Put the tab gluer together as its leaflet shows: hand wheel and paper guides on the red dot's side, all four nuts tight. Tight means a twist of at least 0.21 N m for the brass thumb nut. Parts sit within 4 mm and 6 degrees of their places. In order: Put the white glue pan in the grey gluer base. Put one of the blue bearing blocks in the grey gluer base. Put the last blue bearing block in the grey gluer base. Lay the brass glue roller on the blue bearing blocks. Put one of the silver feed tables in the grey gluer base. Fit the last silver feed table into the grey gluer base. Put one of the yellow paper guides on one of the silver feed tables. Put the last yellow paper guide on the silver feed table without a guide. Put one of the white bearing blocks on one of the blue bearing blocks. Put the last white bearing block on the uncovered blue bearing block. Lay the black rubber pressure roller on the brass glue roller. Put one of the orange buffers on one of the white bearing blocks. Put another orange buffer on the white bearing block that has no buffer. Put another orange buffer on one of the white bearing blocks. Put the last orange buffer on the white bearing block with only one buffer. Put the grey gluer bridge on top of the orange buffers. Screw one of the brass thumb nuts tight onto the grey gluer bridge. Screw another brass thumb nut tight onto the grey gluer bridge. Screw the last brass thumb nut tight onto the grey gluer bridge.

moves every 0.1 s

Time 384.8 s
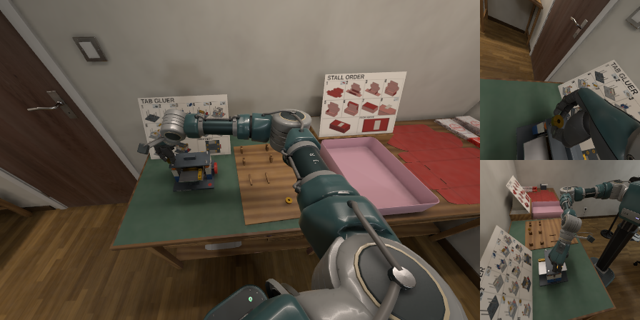C546 R428615361500600500419500558020t515528624i524562625m506564626r490543557l478542552e529564338 E470547

R500503498t500504499i499499499r500499501l500499501
R500504498i499499500m500497499r500499502
R500504499l501499502
R500504499t500507499i500498500m500496499
R500502498
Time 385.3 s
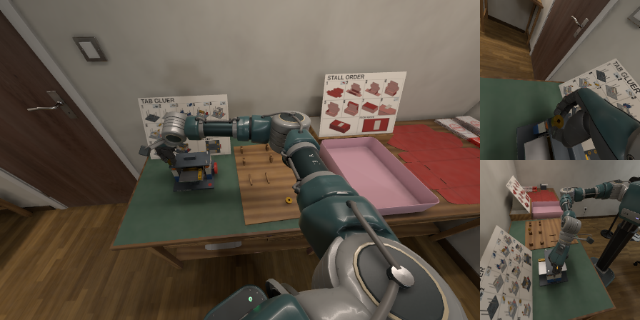C546 R428618361500600500419500558021t514527624i523562625m506564626r490542559l479541553e529565338 E470547

R500501498t500506499r500500499l500500499
Rt500505499
Rt500504499i500499500m500497499r499500500l500501500
Rt500503499r500500501l500500501
Rr500500502
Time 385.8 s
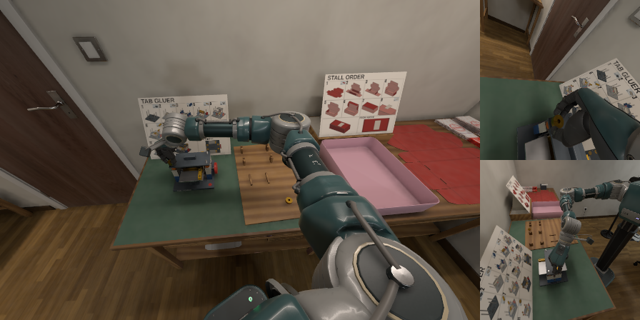C546 R428618361500600500419500558021t514527624i524562625m506564626r490542559l478541553e530565338 E470547

Rl500499501
Rl501499501
hold
R498500500m500497499
R491501505t500501500i500499500m500499500l500501500
R483503510500500501500t500499500i500501500m500501500
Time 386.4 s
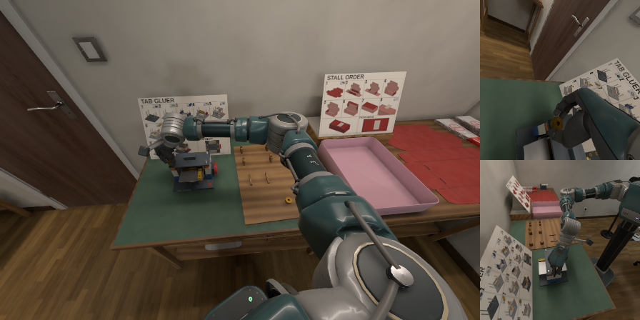C546 R425619363500600500419500558027t514520625i524562625m506563626r490542560l479540554e527566338 E470547

R478502506i500502500m500503500
R477502500t500508499i500503500m500504500
R477502502t501513499i500503500m500503500
R480500510t499512499i500508500m500507500r500500501l500499501
R490499516t498501499i500513500m500511500r500499503l500499502
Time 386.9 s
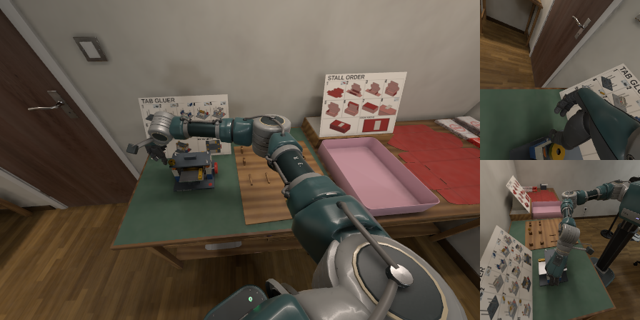C546 R416620366500600500419500558034t515521624i524569625m506571626r490542561l478540555e518567336 E470547

R500498516t500489500i500516500m500514500r500498503l500498503e494497500
R510498513t500488500i500513500m500511500r500499503
R515498508t500493500r500500502l501500502
R518500499t500496500r500500502
R518501491t499494500l500500501
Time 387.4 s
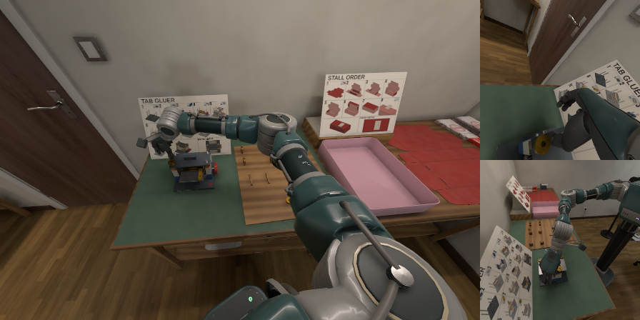C547 R422619371499600500419499558052t514518624i524584625m506584626r490540565l479539558e521566337 E470547

R512501482t500490500r500500501l500500501
R502501476t502488500
R489501478t505490500
R481500484t507495500
R478500495t508500501
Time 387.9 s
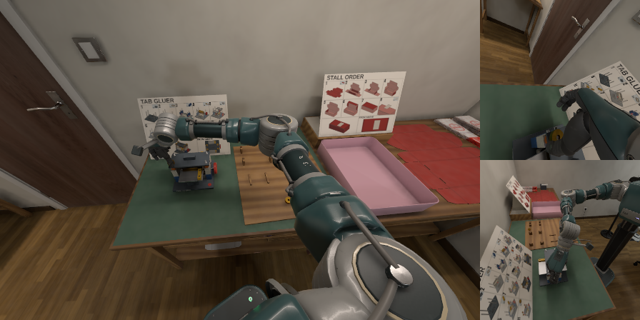C546 R419619363500600500418500558068t515501624i524584625m506584626r490540566l479539559e522567337 E470547

R481500506t506504501
R490500515t501506501
R499499518t498506500e495497499
R509499515t496504500
R517500510t494502500
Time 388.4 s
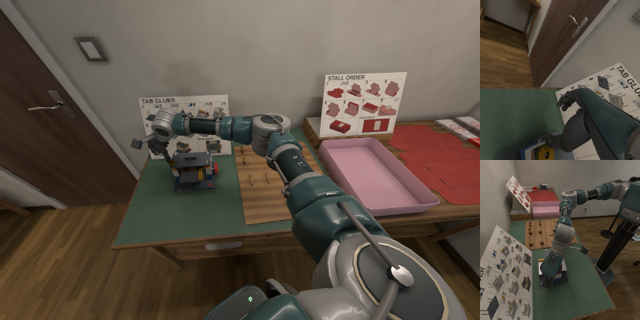C546 R418619371499600500419499558057t518512625i524584625m506584626r490540566l479539559e517566336 E470547

R520501499t495499500
R519501490t495495499
R511501481t497492499
R501501476t501491500
R490500478t504492500
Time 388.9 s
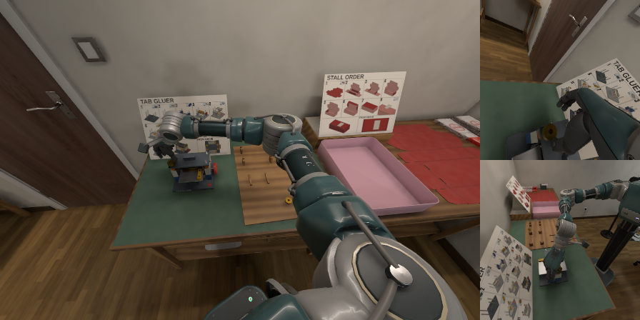C547 R423620365499600500419499558062t507508624i524584625m506584626r490540566l479539559e524567337 E470547

R482500484t508495501
R478500495t510500501
R480500505t509506501
R488500514t504509500
R499500518t501508500e493496500
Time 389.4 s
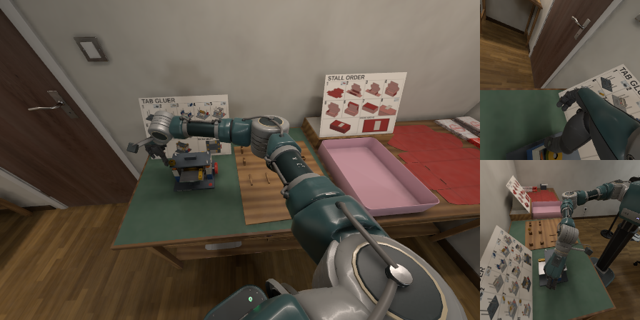C546 R415620367500600500419500558063t519506624i524584625m506584626r490540566l479539559e517567336 E470547

R510499515t498504500e505498501
R517498509t496501500e514500502
R520500498t495498500e517501503
R518501490t495494500
R511501481t497490501
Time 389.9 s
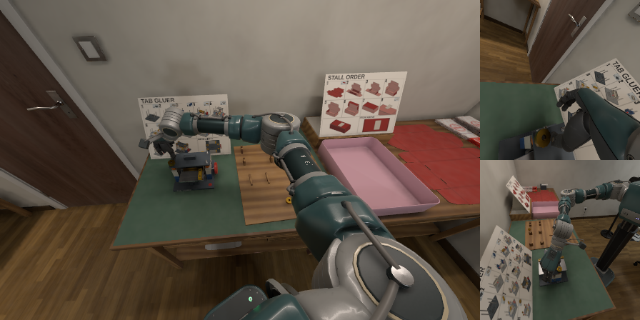C547 R423619369499600500419499558053t512516624i524584625m506584626r490540566l479539559e523566337 E470547

R501501476t501488501
R490501478t504490500
R481501484t507495500
R478500495t509500500
R480500505t507506501
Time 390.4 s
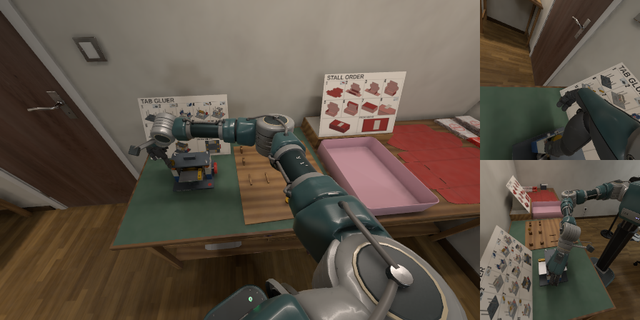C546 R417620364500600500418500558069t517501624i524584625m506584626r490540566l479539559e519567337 E470547

R489500514t503508501
R499500518t501507500
R510499515t499505500
R517499509t497503500
R520500499t495500500e518497503
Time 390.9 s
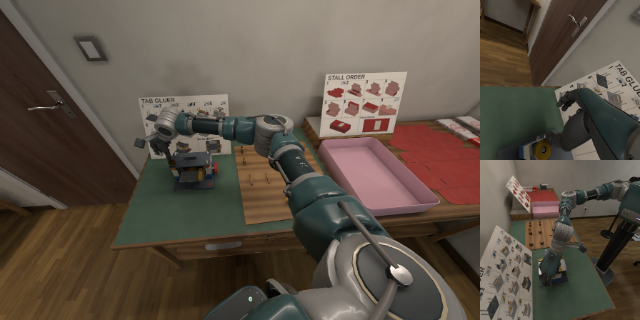C546 R419619371499600500419499558054t520515624i524584625m506584626r490540566l479539559e519567337 E470547

R518501491t494495500
R512501490t496491500
Rt499488500
R500501495t501489500
Rt502492500
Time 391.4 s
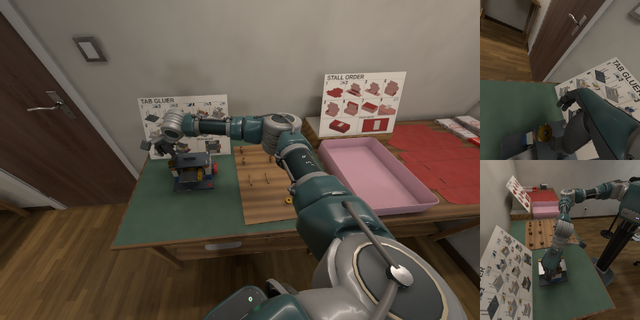C546 R423620369499600500419500558062t511508624i524584625m506584626r490540566l479539559e524566337 E470547

R499500496t504495500
R498499489
R497499482t504501500
R490499482t505503500
R483499487t506504501
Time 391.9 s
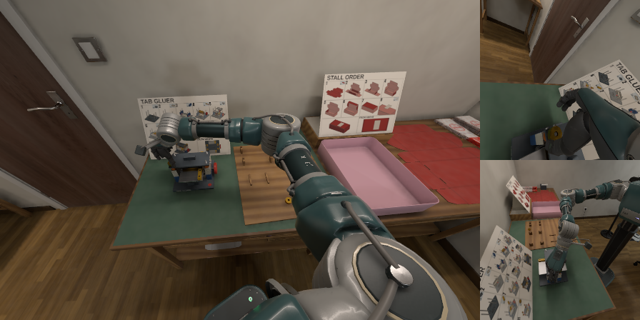C546 R422620364499600500418499558066t514503624i524584625m506584626r490540566l479539559e523566337 E470547

R480500498t503506501
R482500507t501506501
R491500515t498503500
R500499517
R510499515
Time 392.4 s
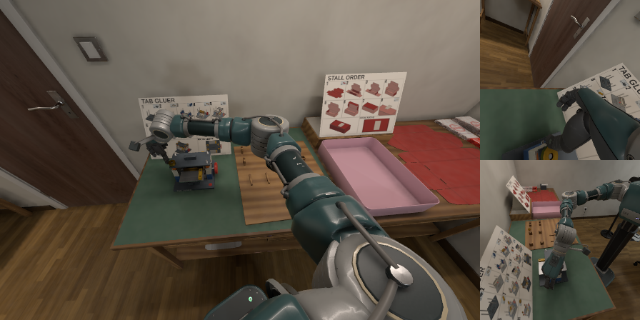C546 R416620369500600500419500558058t518511625i524584625m506584626r490540566l479539559e516567336 E470547

R516499509t497499500
R520500500
R519501491t495494500
R512501482t497490500e512497502
R502501476t501488500e504497501
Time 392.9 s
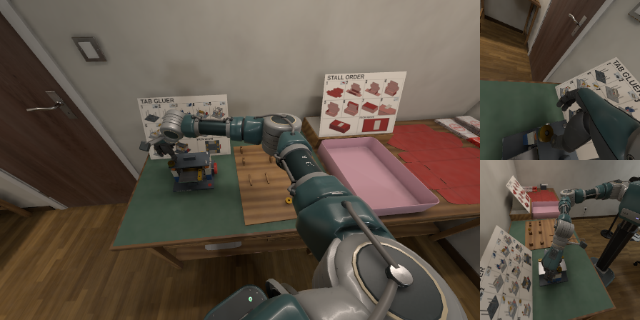C547 R423620367500600500419499558058t509512624i524584625m506584626r490540566l479539559e524566337 E470547

R490500478t504490500
R481501484t507495500
R478500495t508500500
R481500506t507505501
R490500515t503507500
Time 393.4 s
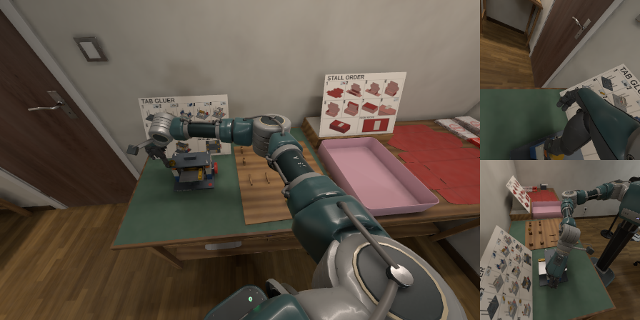C546 R416620365500600500418500558066t517503624i524584625m506584626r490540566l479539559e517567337 E470547

R500500518t501506500
R510499515t499505500
R517499510t496503500
R520500500t494500500
R519501490t493495500
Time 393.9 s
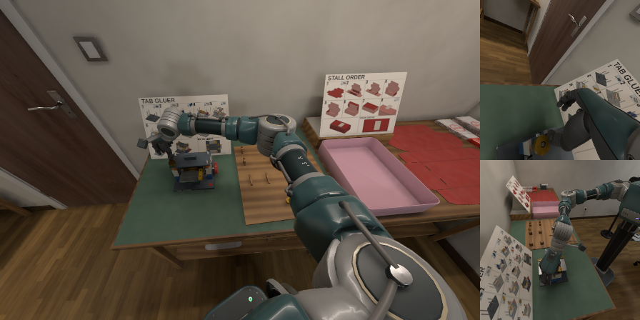C547 R421620371499600500419499558049t516520624i524584625m506584626r490540566l479539559e521567337 E470547

R511501481t494490501
R502501477t498487501
R490501478t503487501
R482501483t507492500e483498499
R476500492t510498500
